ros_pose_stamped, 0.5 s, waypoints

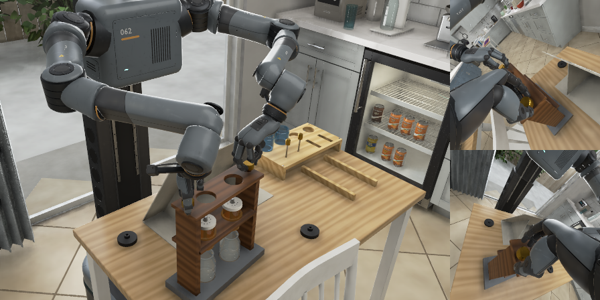R 586 -200 307, 0 1 -100, -83 56 1, 48, tips 17 14 123, 26 79 124, 6 79 125, -13 40 66. L 554 27 305, 0 0 -100, 11 99 0, 21, tips 17 -27 124, 25 -64 124, 6 -64 124, -14 -43 56. Base. Camera 1259 -703 937, -64 58 -51, 66 75 3
right_pose: {position: {x: 0.5861, y: -0.1995, z: 0.3071}, orientation: {x: -0.471, y: 0.882, z: 0.005, w: 0.000}}
right_gripper: {position: 0.0481}
right_thumb: {thumb_x: 0.0169, thumb_y: 0.0145, thumb_z: 0.1234}
right_index: {index_x: 0.0265, index_y: 0.0789, index_z: 0.1244}
right_middle: {middle_x: 0.0056, middle_y: 0.0793, middle_z: 0.1246}
right_ring: {ring_x: -0.0131, ring_y: 0.0398, ring_z: 0.0664}
left_pose: {position: {x: 0.5543, y: 0.0266, z: 0.3049}, orientation: {x: 0.053, y: 0.999, z: -0.001, w: 0.001}}
left_gripper: {position: 0.0208}
left_thumb: {thumb_x: 0.0168, thumb_y: -0.0268, thumb_z: 0.1235}
left_index: {index_x: 0.0250, index_y: -0.0638, index_z: 0.1243}
left_middle: {middle_x: 0.0056, middle_y: -0.0643, middle_z: 0.1240}
left_ring: {ring_x: -0.0136, ring_y: -0.0430, ring_z: 0.0561}
base: {forward: 0.0000, left: 0.0000, turn_left: 0.000}

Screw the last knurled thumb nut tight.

right_pose: {position: {x: 0.5863, y: -0.2002, z: 0.3070}, orientation: {x: -0.476, y: 0.879, z: 0.001, w: 0.000}}
right_gripper: {position: 0.0404}
right_thumb: {thumb_x: 0.0169, thumb_y: 0.0195, thumb_z: 0.1234}
right_index: {index_x: 0.0265, index_y: 0.0739, index_z: 0.1244}
right_middle: {middle_x: 0.0056, middle_y: 0.0743, middle_z: 0.1247}
right_ring: {ring_x: -0.0133, ring_y: 0.0398, ring_z: 0.0665}
left_pose: {position: {x: 0.5541, y: 0.0264, z: 0.3049}, orientation: {x: 0.054, y: 0.999, z: -0.001, w: 0.001}}
left_gripper: {position: 0.0059}
left_thumb: {thumb_x: 0.0184, thumb_y: -0.0519, thumb_z: 0.1155}
left_index: {index_x: 0.0241, index_y: -0.0503, index_z: 0.1208}
left_middle: {middle_x: 0.0056, middle_y: -0.0505, middle_z: 0.1175}
left_ring: {ring_x: -0.0134, ring_y: -0.0431, ring_z: 0.0561}
